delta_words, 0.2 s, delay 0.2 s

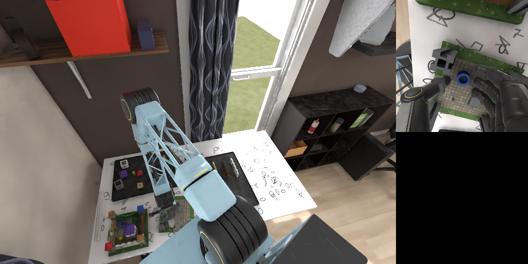R -163 1120 376, 0 100 -1, -34 1 94, 51, tips 0 -37 175, 30 35 178, 0 37 178, -30 35 178. Base. Camera 1161, 0 72 69, 100 0 0

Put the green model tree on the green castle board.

R up 45 close 1t500500500i500500500m500499500r500499500 B500500500
